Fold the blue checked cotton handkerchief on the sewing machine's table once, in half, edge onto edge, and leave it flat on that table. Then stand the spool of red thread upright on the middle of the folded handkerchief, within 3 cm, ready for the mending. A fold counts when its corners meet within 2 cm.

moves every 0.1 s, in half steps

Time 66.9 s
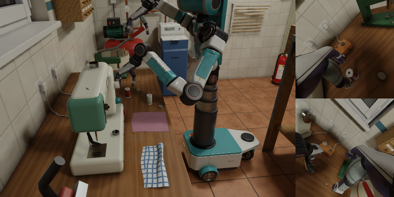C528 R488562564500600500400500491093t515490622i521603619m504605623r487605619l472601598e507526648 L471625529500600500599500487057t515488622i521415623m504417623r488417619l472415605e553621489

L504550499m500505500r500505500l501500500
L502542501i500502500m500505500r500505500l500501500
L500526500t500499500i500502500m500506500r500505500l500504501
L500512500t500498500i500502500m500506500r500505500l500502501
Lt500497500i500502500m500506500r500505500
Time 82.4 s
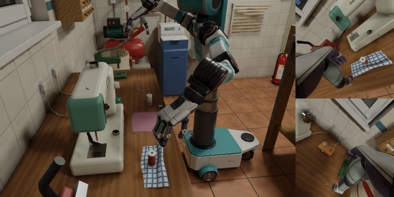C528 R488562564500600500400500491093t515490622i521603619m504605623r487605619l472601598e507526648 L519604386500600496596501526050t515485622i521420623m504420623r487420620l472418606e577577462

hold
hold
hold
hold
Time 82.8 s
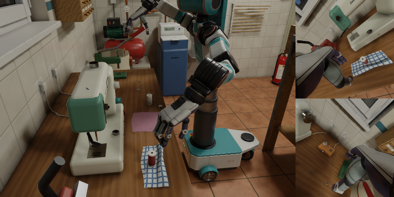C528 R488562563500600500400500491093t515490622i521603619m504605623r487605619l472601598e507526648 L520604386500600496596501527050t515485622i521420623m504420623r487420620l472418606e577577462

R501498502 L499498502
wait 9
L502498501
hold
R499500502 L500500500
L496500501
R499500502
hold
L502498501
R502498501
R502498499 L504498501
done
